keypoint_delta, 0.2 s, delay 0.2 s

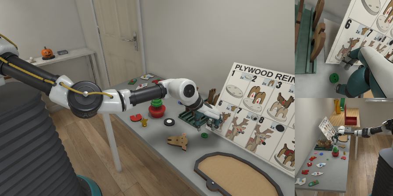R 200 469 550, 0 100 1, 99 0 12, 39, tips 15 20 124, 24 74 126, 7 74 126, -10 40 66, -21 39 59. Base. Camera 1297, -4 50 87, 100 8 0

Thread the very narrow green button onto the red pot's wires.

R499511501495499498504500497t500500500m500500500l500500500 B500500500
